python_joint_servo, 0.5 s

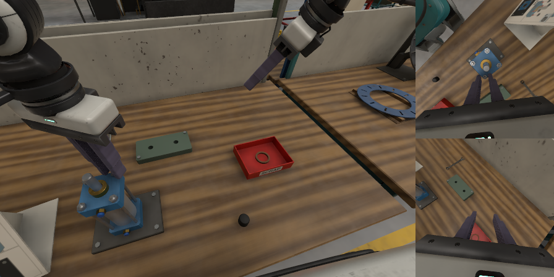R joints 123 57 -109 99 -69 66 -6, 539 -226 259, 35 35 -87, 70 -71 0, 50. L joints 107 40 -88 118 107 -95 -128, 367 134 198, 0 0 -100, 46 89 0, 21. Torso joints 366. Base. Camera 147 -16 494, 66 -14 -74, -20 -98 0
right.servo_j([2.146, 1.003, -1.906, 1.729, -1.199, 1.160, -0.097])
right.gripper.move(0.050)
left.servo_j([1.860, 0.691, -1.533, 2.052, 1.870, -1.660, -2.241])
left.gripper.move(0.021)
torso.move(0.366)
base.move(0.000, 0.000, 0.000)

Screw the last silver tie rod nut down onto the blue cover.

right.servo_j([2.147, 1.003, -1.905, 1.728, -1.198, 1.162, -0.097])
left.servo_j([1.985, 0.684, -1.651, 2.042, 1.936, -1.592, -1.159])
torso.move(0.365)
